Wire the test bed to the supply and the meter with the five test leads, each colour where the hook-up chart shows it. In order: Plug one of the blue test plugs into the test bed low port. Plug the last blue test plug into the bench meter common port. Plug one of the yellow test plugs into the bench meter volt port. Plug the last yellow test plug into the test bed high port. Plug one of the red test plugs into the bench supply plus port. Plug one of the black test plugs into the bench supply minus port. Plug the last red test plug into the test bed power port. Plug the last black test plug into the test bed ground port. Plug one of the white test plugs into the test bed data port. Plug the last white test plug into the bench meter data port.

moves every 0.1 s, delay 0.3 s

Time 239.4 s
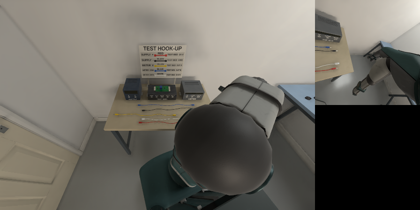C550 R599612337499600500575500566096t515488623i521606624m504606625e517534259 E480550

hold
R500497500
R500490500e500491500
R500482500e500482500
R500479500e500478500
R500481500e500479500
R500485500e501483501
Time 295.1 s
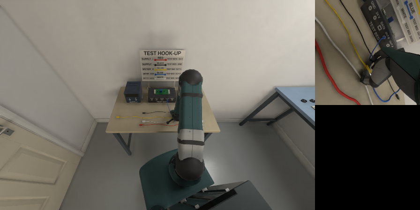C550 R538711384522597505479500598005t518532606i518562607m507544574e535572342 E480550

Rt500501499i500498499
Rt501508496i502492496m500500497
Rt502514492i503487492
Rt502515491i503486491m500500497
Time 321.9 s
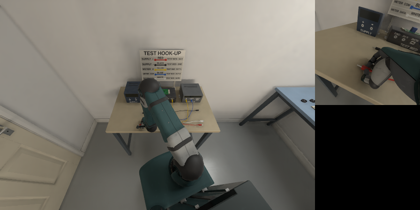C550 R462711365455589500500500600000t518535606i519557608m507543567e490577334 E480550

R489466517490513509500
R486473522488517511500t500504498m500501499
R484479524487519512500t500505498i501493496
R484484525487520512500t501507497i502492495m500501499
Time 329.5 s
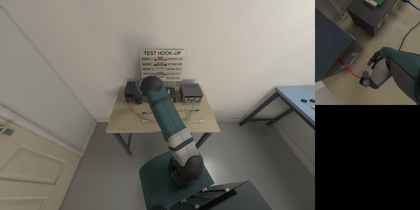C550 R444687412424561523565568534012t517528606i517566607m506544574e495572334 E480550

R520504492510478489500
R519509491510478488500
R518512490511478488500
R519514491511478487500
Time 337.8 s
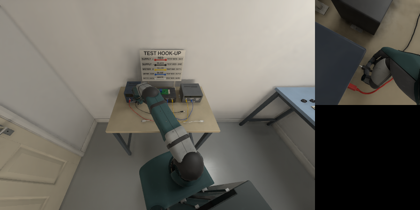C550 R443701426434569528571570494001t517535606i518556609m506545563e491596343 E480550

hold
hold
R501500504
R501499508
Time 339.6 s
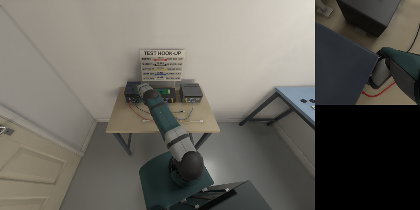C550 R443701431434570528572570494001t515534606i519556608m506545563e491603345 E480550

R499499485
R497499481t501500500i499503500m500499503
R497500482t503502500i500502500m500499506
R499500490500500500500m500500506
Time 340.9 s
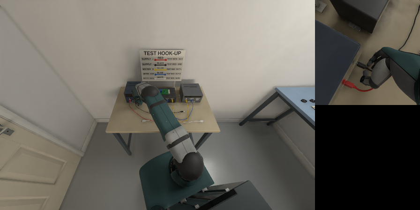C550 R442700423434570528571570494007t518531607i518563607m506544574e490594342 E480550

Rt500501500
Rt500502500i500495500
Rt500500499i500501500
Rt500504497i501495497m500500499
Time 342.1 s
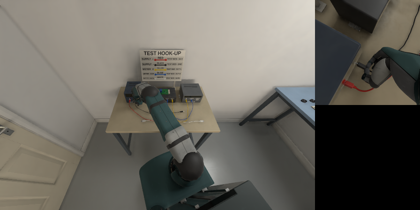C550 R442701423434570528571570494000t517538605i519553607m506544569e490595342 E480550

R500500509t502515492i503486491m500500497
hold
hold
Rm500501498
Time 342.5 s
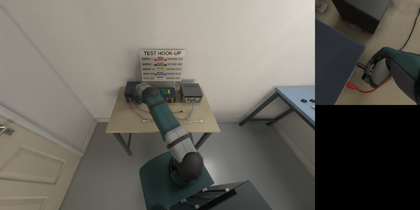C550 R442701425434570527571570494000t517538606i519553607m507544565e490597344 E480550

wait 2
R500499503
R500499498
Rt502509495i502492494m500500503
R500500498t501498498i500503498m500499506
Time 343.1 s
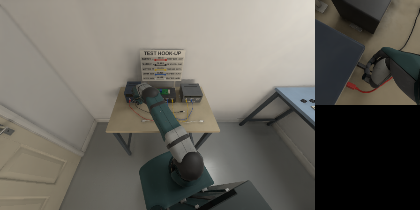C550 R442701425434570528571570494000t517538606i519553608m507545562e490596344 E480550

Rt500491500i498512500m500499510
R499500499t500491500i498513501m500499508
Rt500491502i498510501m500500506
Rt500496501i499503500
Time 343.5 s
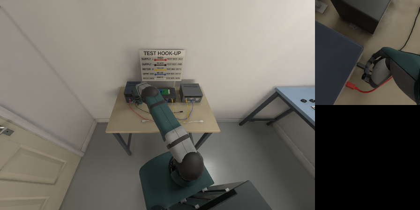C550 R442701424434569528571570494000t518538606i520554607m507544565e490595343 E480550

hold
R502499500
R508493498500501500500
R514485494
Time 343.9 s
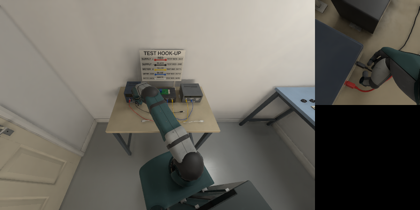C550 R442701424434570528571570494012t518528607i517567608m507543574e490595342 E480550

R516476485500501500500
R516473478500499500500
R521477477503490498500
R527483480506480497500
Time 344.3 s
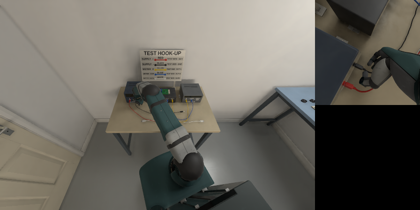C550 R445697422434570528571570494012t518527607i517566608m507544574e492590341 E480550

R532490487508475495500
R534496493509474494500
R534498495509474493500
R535498495509474492500
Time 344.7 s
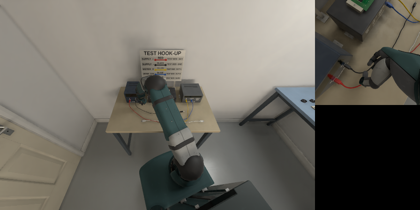C550 R454688413432570522572568508012t518527607i517566608m507544574e498573336 E480550

R535499495510475491500
R534499495510475491500
R532499495509475489500
R532499494509476489500
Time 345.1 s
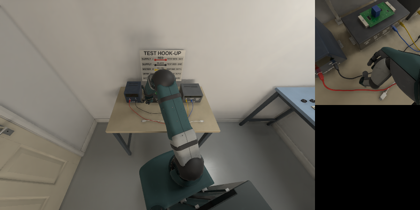C550 R469686409434575505568557545013t518527607i517566608m507544574e506566334 E480550

R532499492509476488500
R533500491509476487500
R532501492509477486500
R531503493509477486500
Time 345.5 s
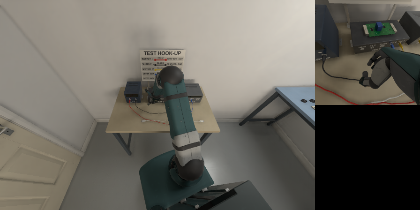C550 R484686407447584494553539576013t518527607i517566608m507544574e513562333 E480550

R531510494509478485500
R531519494508478484500
R530526495507479484500
R528528495507481485500
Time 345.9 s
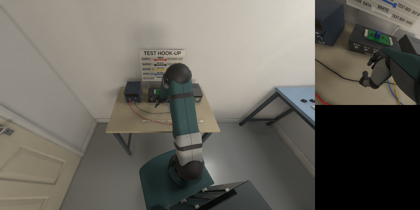C550 R499687403468594492528518594013t518527607i517566608m507544574e519559332 E480550

R521522495506486488500
R515515496504490491500
R508508498
hold
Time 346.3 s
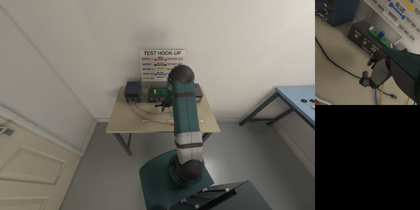C550 R512697401493600497500503600013t518527607i517566608m507544574e523564336 E480550

hold
hold
hold
hold
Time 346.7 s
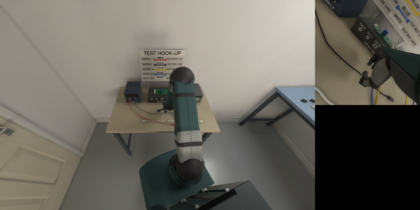C550 R516701400501600500491500600013t518527607i517566608m507544574e524567339 E480550

hold
R500509499t500502499i500498499
R500518498t500506498i501495498m500500498
R500520499t500502499i500498499m499500500
R500517499t501505498i501495498m500500498
R500513499t500499501i500500501m500500501
R500509500t500503499i500496499m500500498
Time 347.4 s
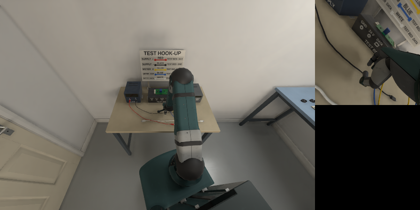C550 R516706399501600500491500600008t518531605i518563606m507544573e524572342 E480550

Rt500499501i500500501m500500501
R500501500t500499501i500501501
Rt500503502i500497502
Rt500504501i500496501
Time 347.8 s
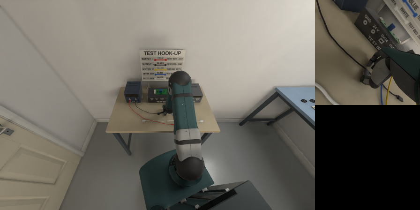C550 R516712399501600500491500600004t518533605i518561606m506543573e524575344 E480550

Ri501495500
Rt500503500i501495500
Ri501495500
Ri500495500
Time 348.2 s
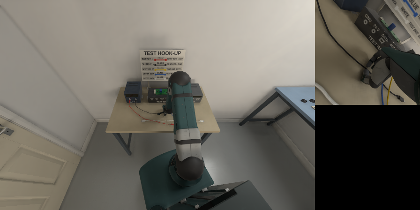C550 R516712399501600500491500600002t518534607i518559608m506543574e524575344 E480550

Rt500499499i500498499
Rt500505496i501494496m500500498
Rt501511493i502489493m500500497
Rt502515492i503487492m500500497
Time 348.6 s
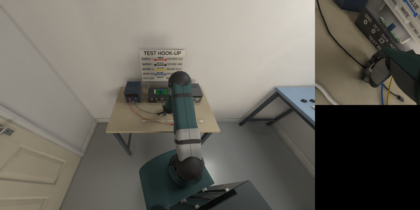C550 R516712399501600500491500600000t518537607i519553608m506543574e524575344 E480550

Rm500500497
Rt502515491i503487491m500500497
Rt502516491i503486491m500500497
hold
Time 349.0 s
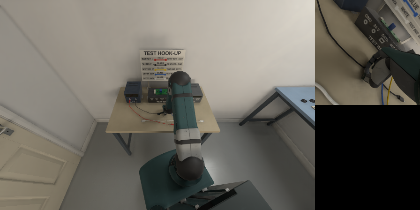C550 R516712399501600500491500600000t518538606i520551607m506543571e524575344 E480550

Rt501511493i502491494m499500500
Rt500503497i500501498m500499503
Rt500497500i499508500m500500505
Rt500496500i499509500m500500505
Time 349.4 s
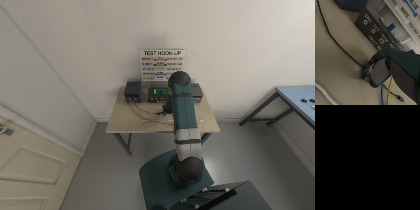C550 R516711399501600500491500600000t518538607i519551608m507544568e524575344 E480550

Ri499507501m500501503
Rm500500502
Ri500500501m500500501
Ri500499500
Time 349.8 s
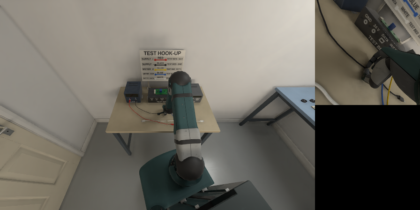C550 R516712399501600500491500600001t518535606i518559607m506543573e524575344 E480550

hold
R500501500
R500502500
Rt500505500i501495500
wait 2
Ri500496500
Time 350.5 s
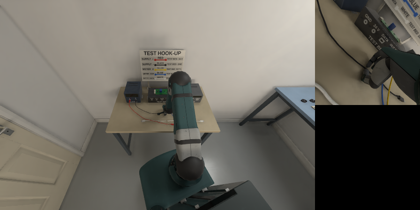C550 R516712399501600500491500600001t518534606i518559607m506543574e524575344 E480550

Ri500496500
Rt500503500i500496500
Rt500504500i501496500
Ri501496499
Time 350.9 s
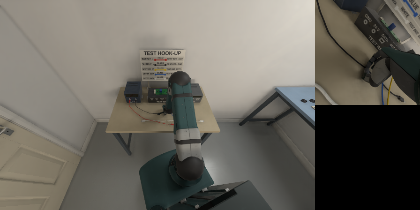C550 R516712399501600500491500600000t518539606i519554607m506543574e524575344 E480550

R496502499499498499500t501506496i501494497m500500499
R491502498t501512492i502489492m500500497
R488501498500497500500t502517488i503485489
R487501499500497500500t502517489m500500497
R487501499500497500500m500500497
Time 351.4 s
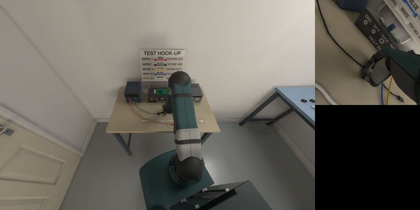C550 R515711399502600500490500599000t518539608i519552608m506543574e523575344 E480550

R489501499500498500500m500500497
Rm500500497
Rm500500497
R499501500m500500497
